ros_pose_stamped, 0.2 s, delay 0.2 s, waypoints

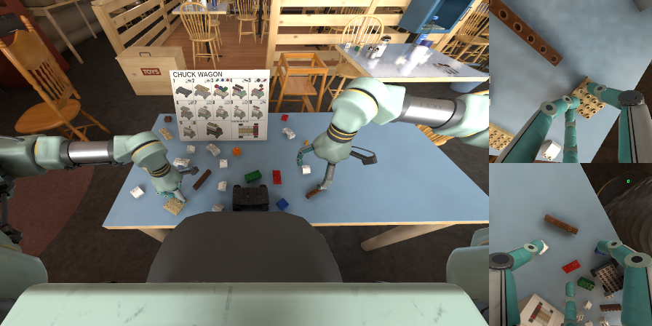R 400 -231 860, 0 0 -100, -41 91 0, 93, tips 0 -54 146, 47 27 146, -48 27 147. L 382 244 741, 0 -1 -100, -73 -68 1, 28, tips 0 37 146, -7 4 142, -18 -11 144. Base. Head 0 52. Camera 100 0 1281, 62 0 -79, 0 -100 0
right_pose: {position: {x: 0.3998, y: -0.2307, z: 0.8604}, orientation: {x: -0.212, y: 0.977, z: 0.001, w: 0.001}}
right_gripper: {position: 0.0929}
right_thumb: {thumb_x: 0.0000, thumb_y: -0.0544, thumb_z: 0.1463}
right_index: {index_x: 0.0470, index_y: 0.0270, index_z: 0.1465}
right_middle: {middle_x: -0.0475, middle_y: 0.0272, middle_z: 0.1465}
left_pose: {position: {x: 0.3817, y: 0.2441, z: 0.7415}, orientation: {x: 0.917, y: -0.400, z: 0.001, w: 0.004}}
left_gripper: {position: 0.0281}
left_thumb: {thumb_x: 0.0000, thumb_y: 0.0374, thumb_z: 0.1461}
left_index: {index_x: -0.0071, index_y: 0.0040, index_z: 0.1423}
left_middle: {middle_x: -0.0178, middle_y: -0.0106, middle_z: 0.1444}
base: {forward: 0.0000, left: 0.0000, turn_left: 0.000}
head: {pan: -0.001, tilt: 0.901}

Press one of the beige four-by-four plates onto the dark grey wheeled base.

right_pose: {position: {x: 0.3999, y: -0.2305, z: 0.8603}, orientation: {x: -0.205, y: 0.979, z: -0.002, w: 0.001}}
right_thumb: {thumb_x: 0.0000, thumb_y: -0.0547, thumb_z: 0.1471}
right_index: {index_x: 0.0472, index_y: 0.0272, index_z: 0.1465}
right_middle: {middle_x: -0.0472, middle_y: 0.0269, middle_z: 0.1465}
left_pose: {position: {x: 0.3859, y: 0.2495, z: 0.7408}, orientation: {x: 0.915, y: -0.403, z: 0.001, w: 0.001}}
left_gripper: {position: 0.0263}
left_thumb: {thumb_x: 0.0000, thumb_y: 0.0355, thumb_z: 0.1460}
left_index: {index_x: -0.0075, index_y: 0.0040, index_z: 0.1422}
left_middle: {middle_x: -0.0180, middle_y: -0.0106, middle_z: 0.1439}
base: {forward: -0.0002, left: 0.0000, turn_left: 0.000}
head: {pan: 0.002, tilt: 0.900}
